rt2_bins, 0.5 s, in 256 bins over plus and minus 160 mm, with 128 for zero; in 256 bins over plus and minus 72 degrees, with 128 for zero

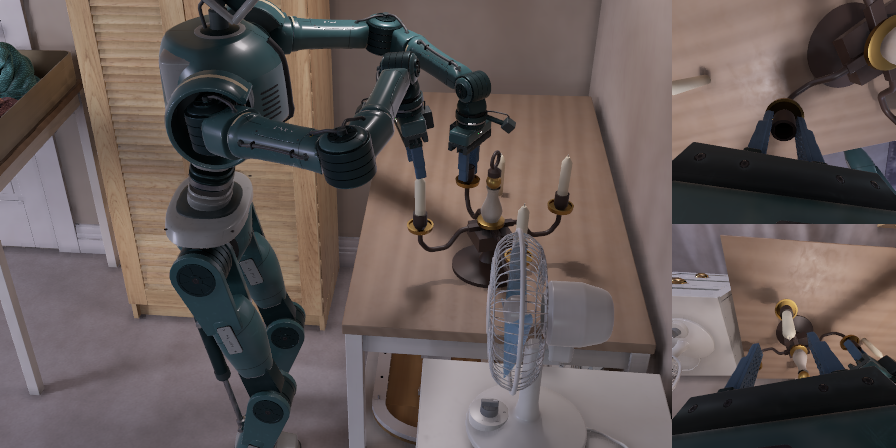R 422 -107 1110, 17 3 -99, -21 98 0, 64. L 542 98 976, 0 0 -100, -54 -84 0, 30. Base. Camera 398 -1610 1940, -8 84 -54, 100 7 -3

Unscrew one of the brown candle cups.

0 128 128 128 128 128 128 108 128 128 130 128 128 128 194 128 128 128
